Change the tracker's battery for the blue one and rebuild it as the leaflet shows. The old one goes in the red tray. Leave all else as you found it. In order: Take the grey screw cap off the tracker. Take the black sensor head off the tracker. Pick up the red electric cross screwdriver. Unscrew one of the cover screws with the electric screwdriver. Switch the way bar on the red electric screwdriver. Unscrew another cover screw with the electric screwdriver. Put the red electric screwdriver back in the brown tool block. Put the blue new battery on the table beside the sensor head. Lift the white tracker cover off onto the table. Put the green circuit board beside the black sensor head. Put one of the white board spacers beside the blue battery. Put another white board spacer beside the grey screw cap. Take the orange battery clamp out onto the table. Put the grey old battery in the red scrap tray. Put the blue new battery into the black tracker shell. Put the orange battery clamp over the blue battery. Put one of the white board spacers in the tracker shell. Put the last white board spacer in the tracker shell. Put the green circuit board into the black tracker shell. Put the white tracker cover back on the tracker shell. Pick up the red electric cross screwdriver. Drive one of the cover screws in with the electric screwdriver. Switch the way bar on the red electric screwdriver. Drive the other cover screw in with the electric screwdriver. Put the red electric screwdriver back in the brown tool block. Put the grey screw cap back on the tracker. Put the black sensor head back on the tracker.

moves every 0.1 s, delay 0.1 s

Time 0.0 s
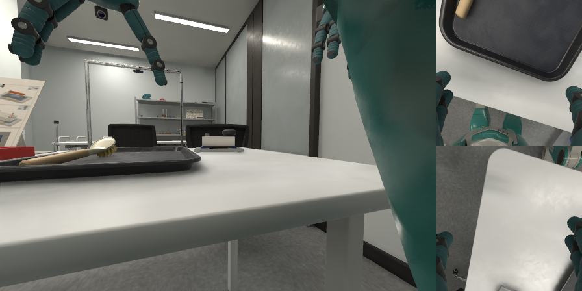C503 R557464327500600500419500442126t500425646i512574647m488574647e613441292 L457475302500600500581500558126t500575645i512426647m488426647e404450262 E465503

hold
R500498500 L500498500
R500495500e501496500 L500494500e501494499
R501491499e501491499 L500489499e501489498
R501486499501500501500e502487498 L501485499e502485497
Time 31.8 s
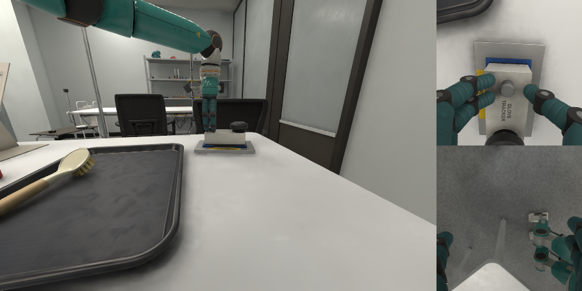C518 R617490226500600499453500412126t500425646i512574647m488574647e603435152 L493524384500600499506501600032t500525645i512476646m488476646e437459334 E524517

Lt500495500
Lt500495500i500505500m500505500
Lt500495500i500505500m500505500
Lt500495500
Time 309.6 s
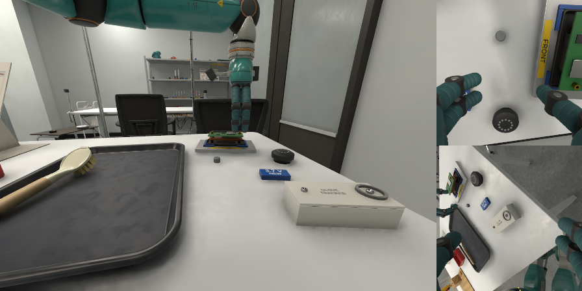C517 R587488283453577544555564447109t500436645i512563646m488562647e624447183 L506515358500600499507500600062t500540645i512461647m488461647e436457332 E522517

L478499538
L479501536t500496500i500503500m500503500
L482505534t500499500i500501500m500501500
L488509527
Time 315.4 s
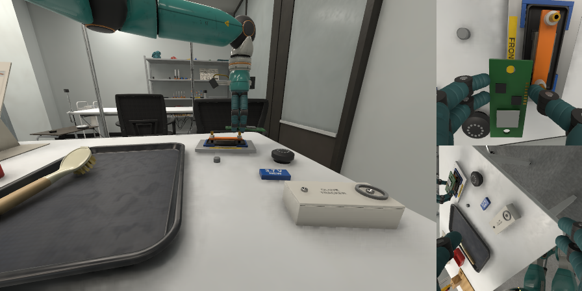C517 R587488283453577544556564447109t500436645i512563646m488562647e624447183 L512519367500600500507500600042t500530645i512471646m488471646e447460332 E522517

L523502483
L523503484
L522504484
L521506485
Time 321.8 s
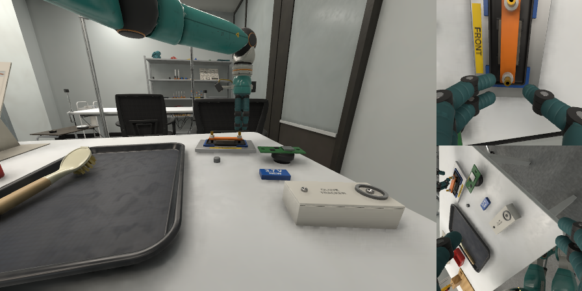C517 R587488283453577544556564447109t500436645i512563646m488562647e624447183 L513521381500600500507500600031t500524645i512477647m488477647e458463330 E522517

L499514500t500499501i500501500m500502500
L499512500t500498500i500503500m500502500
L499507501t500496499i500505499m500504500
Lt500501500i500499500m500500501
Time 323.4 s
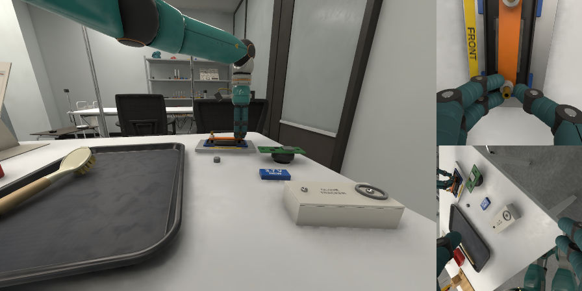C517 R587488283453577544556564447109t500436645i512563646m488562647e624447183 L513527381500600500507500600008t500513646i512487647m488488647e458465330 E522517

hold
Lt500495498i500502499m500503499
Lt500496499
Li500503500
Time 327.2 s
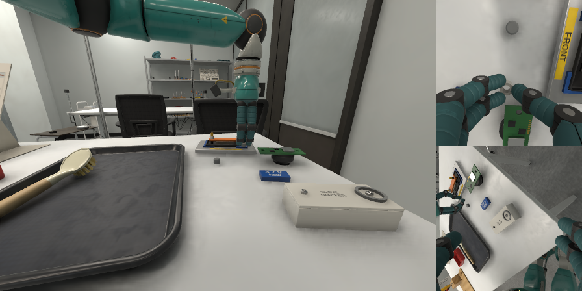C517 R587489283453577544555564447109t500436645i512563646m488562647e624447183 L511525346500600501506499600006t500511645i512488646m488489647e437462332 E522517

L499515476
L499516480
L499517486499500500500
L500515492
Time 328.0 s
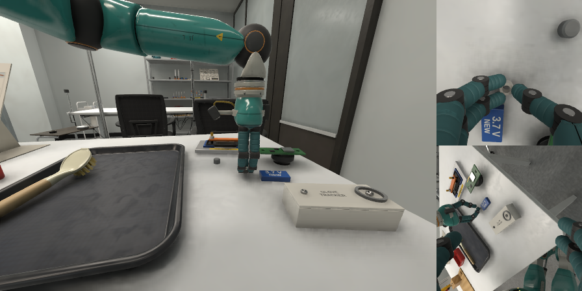C517 R587489283453577544556564447109t500436645i512563646m488562647e624447183 L510535335500600500506500600006t500511645i512488646m488489647e436467332 E522517

hold
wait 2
L500501501
hold
L500502500
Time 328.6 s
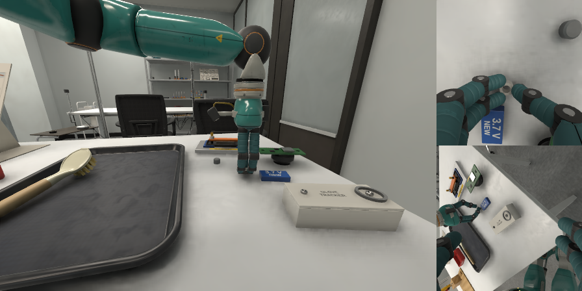C517 R587489283453577544556564447109t500436645i512563646m488562647e624447183 L510536335500600500506500600006t500511645i512488646m488489647e436467332 E522517

hold
L500501500
L500502500
hold
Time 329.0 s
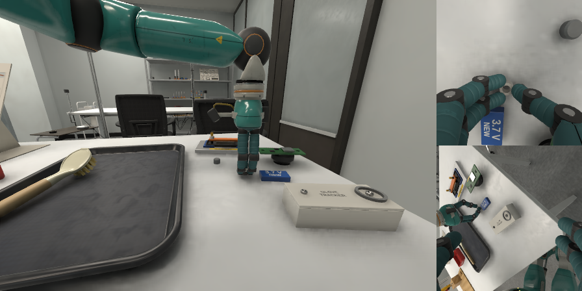C517 R587489283453577544556564447109t500436645i512563646m488562647e624447183 L510537335500600500506500600006t500511645i512488646m488489647e436467332 E522517

L500502500
L500502500
L499502500
L500500500
hold
L500500500
hold
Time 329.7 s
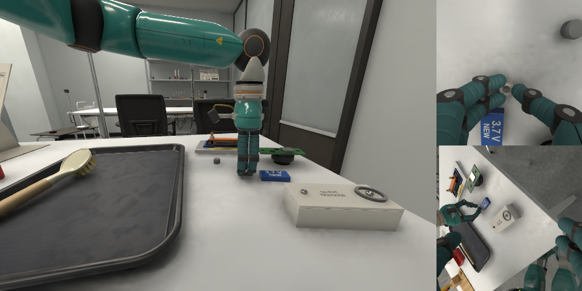C517 R587489283453577544556564447109t500436645i512563646m488562647e624447183 L510537335500600500506500600006t500511645i512488646m488489647e436467332 E522517

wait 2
Lt500497499i500502499m500502499
Lt500502500i500498500m500498500
Lt500508500i500493500m500493500
Lt500509500i500492500m500492500
Li500493500m500493500
hold
Li500499500
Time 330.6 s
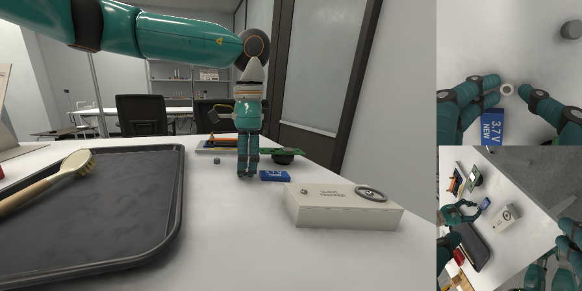C517 R587489283453577544556564447109t500436645i512563646m488562647e624447183 L510537335500600500506500600022t500520645i512481646m488481647e436467332 E522517

hold
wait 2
L500496500
L500492501
L498486504
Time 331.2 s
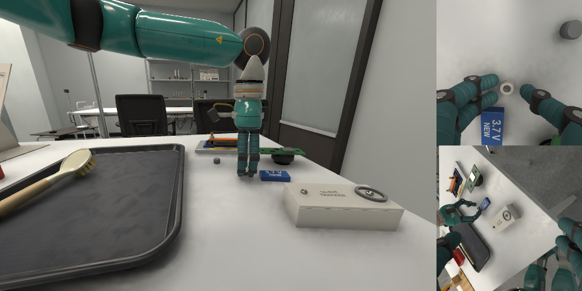C517 R587489283453577544556564447109t500436645i512563646m488562647e624447183 L510535335500600500506500600024t500521645i512480646m488480647e436466332 E522517

L496482507
L494480514501501500500
L492481519
L490483524
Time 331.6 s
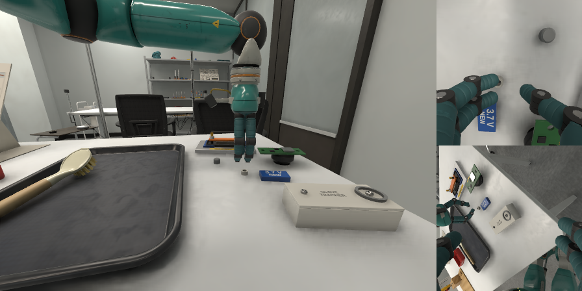C517 R587489283453577544555564447109t500436645i512563646m488562647e624447183 L508527341500600501507499600024t500521645i512480646m488480647e433462332 E522517

L489486527t500501500i500499500
L488487527
L487488527t500501500m500499500
L487491528
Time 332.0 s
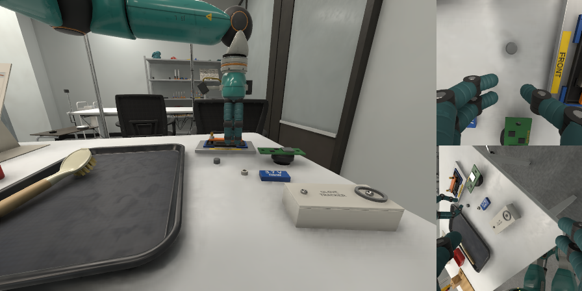C517 R587489283453577544556564447109t500436645i512563646m488562647e624447183 L502521352500600500507500600025t500522645i512479646m488480647e431460331 E522517

L487494529t500501500i500499500
L487496529
L486497530t500501500m500499500
L487498530
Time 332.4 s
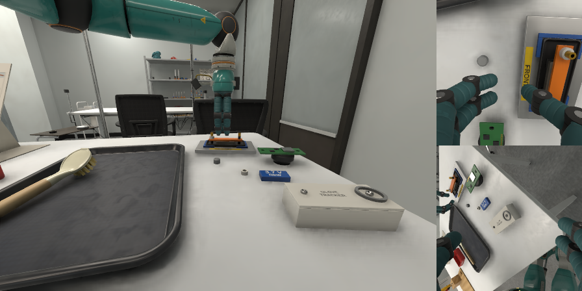C517 R587489283453577544556564447109t500436645i512563646m488562647e624447183 L497519365500600500507500600027t500522645i512479646m488479647e430460331 E522517

L488499529t500501500i500499500
L489501528
L490503525
L492506520
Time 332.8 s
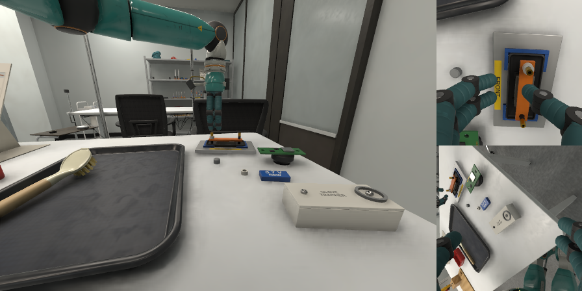C517 R587489283453577544556564447109t500436645i512563646m488562647e624447183 L492519377500600500507500600028t500523645i512478646m488478647e433461332 E522517

L494507515
L497505510
L498503506
L499502502
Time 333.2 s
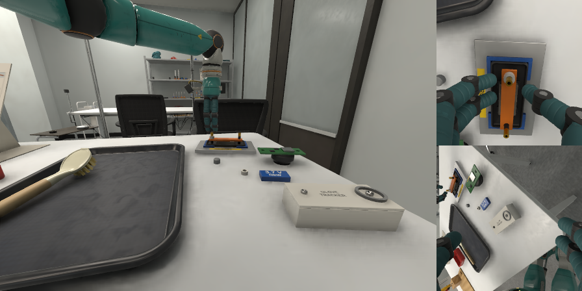C517 R587489283453577544556564447109t500436645i512563646m488562647e624447183 L490522382500600500507500600028t500523645i512478646m488478647e435462332 E522517

hold
hold
hold
L500503501
L500507501m500501500
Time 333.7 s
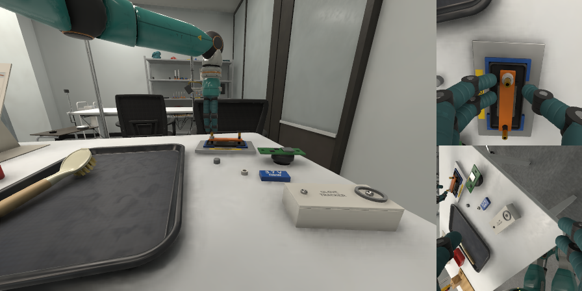C517 R587489283453577544556564447109t500436645i512563646m488562647e624447183 L490522382500600501507499600028t500523645i512478646m488478647e434462332 E522517

L500512500t500499500i500501500
L500513500499499500500i500500501
L500510501t500496499i500503499m500503499
L500506501500500500500t500499500i500501500m500500499
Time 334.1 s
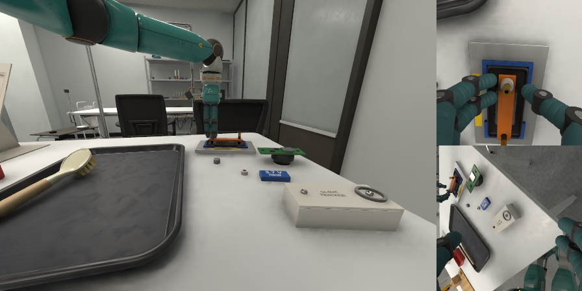C517 R587489283453577544556564447109t500436645i512563646m488562647e624447183 L490527383500600500506500600026t500522645i512478647m488479647e435465332 E522517

Lm500499500
hold
Lt500501500
hold
Lt500496500i500504500m500504500
Li500505500m500505500
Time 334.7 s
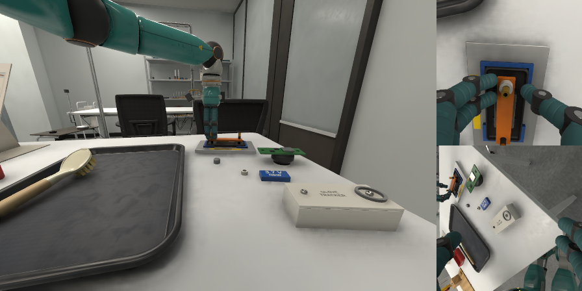C517 R587489283453577544556564447109t500436645i512563646m488562647e624447183 L490528383500600500506500600026t500522645i512479647m488479647e435465332 E522517

Lt500496500i500505500m500505500
Lt500496500i500505500m500505500
Lt500496500i500505500m500505500
Lt500496500i500505500m500505500
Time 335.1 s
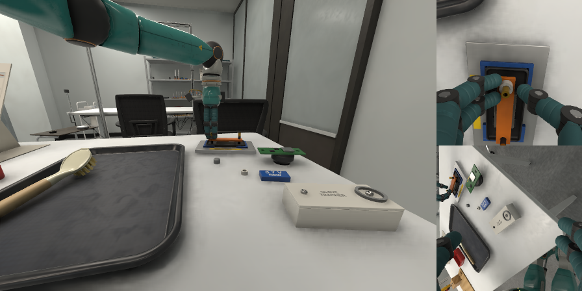C517 R587489283453577544556564447109t500436645i512563646m488562647e624447183 L490528383500600500506500600015t500516645i512485647m488485647e435465332 E522517

Lt500496500i500504500m500505500
Lt500499499i500501499m500501499
Lt500498499i500502499m500502499
hold
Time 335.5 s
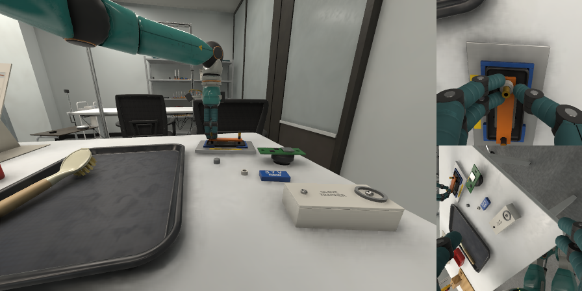C517 R587489283453577544556564447109t500436645i512563646m488562647e624447183 L490528383500600500506500600009t500513645i512487647m488488647e435465332 E522517

Lt500497499i500504499m500504499
hold
Lm500503499
hold
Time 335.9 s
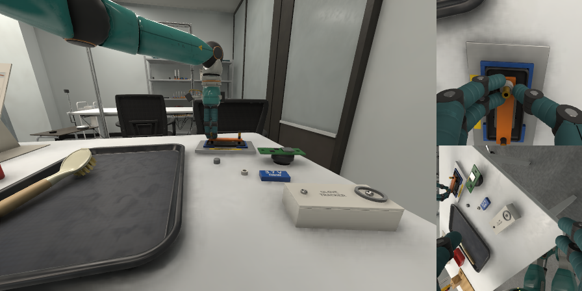C517 R587489283453577544556564447109t500436645i512563646m488562647e624447183 L490528383500600500506500600007t500512644i512488646m488489646e435465332 E522517

hold
hold
L500498500
L500495500
L500494501
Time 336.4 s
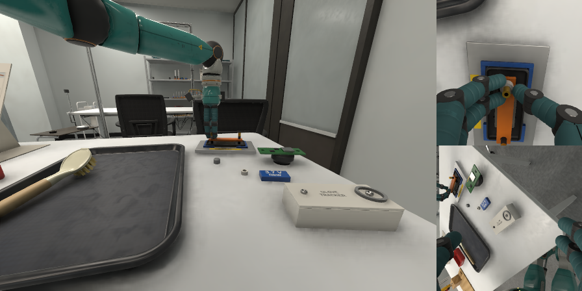C517 R587489283453577544556564447109t500436645i512563646m488562647e624447183 L490527382500600500506500600006t500512644i512489646m488489646e435465332 E522517

L500495501
L500496500
L500495500t500499500
L500501500
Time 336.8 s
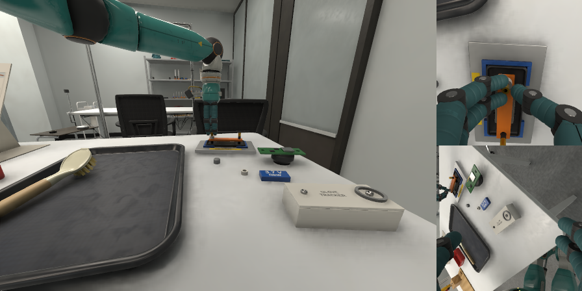C517 R587489283453577544556564447109t500436645i512563646m488562647e624447183 L490525383500600500506500600002t500510644i512491646m488491645e435464332 E522517

Li500501500m500501500
hold
Lt500499500
Li500501500m500501500
Lt500509502i500491501m500491501
Lt500512502i500488501m500489501
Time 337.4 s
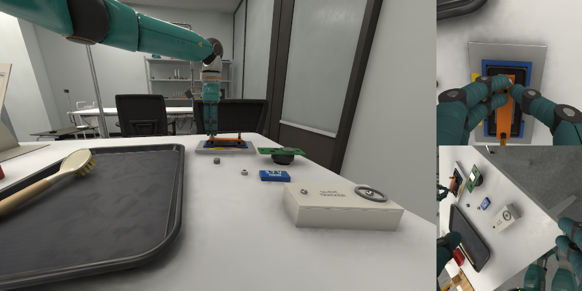C517 R587489283453577544556564447109t500436645i512563646m488562647e624447183 L490526383500600500506500600001t500509644i512492646m488491646e435464332 E522517

Lm500490501
hold
hold
hold
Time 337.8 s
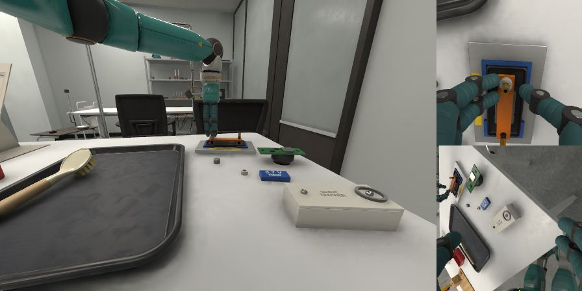C517 R587489283453577544556564447109t500436645i512563646m488562647e624447183 L490525383500600500506500600024t500521646i512480647m488481647e435464332 E522517

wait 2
L500501500499500500500
L500503500498500500500
L500505499497500500500
L500505499497500500500
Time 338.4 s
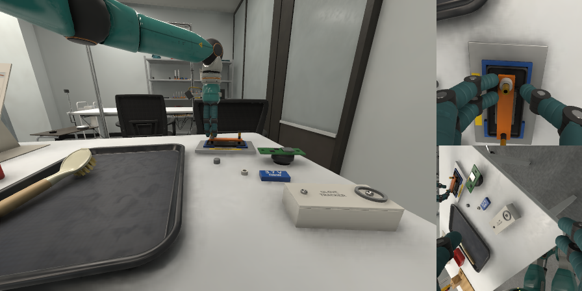C517 R587489283453577544556564447109t500436645i512563646m488562647e624447183 L490526383500600498506502600024t500521646i512480647m488480647e436465332 E522517

L500504500
L500503500499500500500
hold
hold
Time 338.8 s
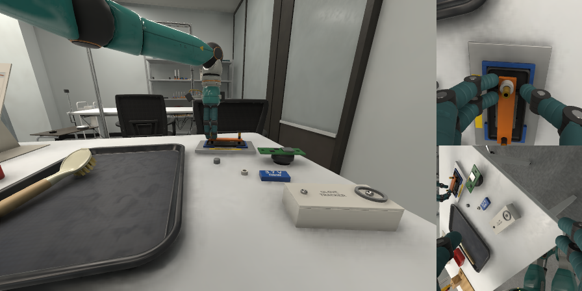C517 R587489283453577544556564447109t500436645i512563646m488562647e624447183 L490528382500600495506505600024t500521646i512480647m488480647e437466332 E522517

hold
Lt500494500i500505500m500505500
hold
Lt500494500i500505500m500505500
Lt500494500i500505500m500505500
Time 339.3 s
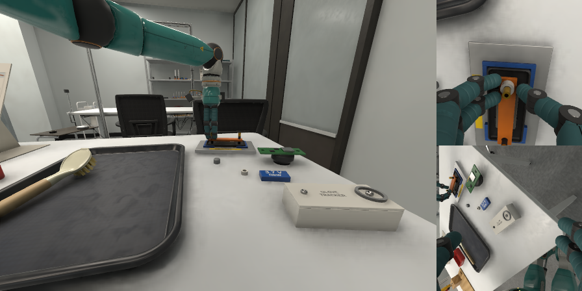C517 R587489283453577544556564447109t500436645i512563646m488562647e624447183 L490528382500600495506505600014t500515646i512484647m488485647e437466332 E522517

Li500505500m500505500
Lt500497499i500502499m500502499
Lt500494497i500504498m500504498
hold
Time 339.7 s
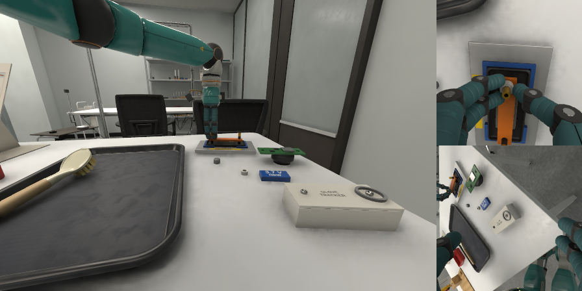C517 R587489283453577544556564447109t500436645i512563646m488562647e624447183 L490528382500600495506505600007t500512645i512487646m488488646e437466332 E522517

Li500504499m500504499
hold
Lm500502500
Lm500501500
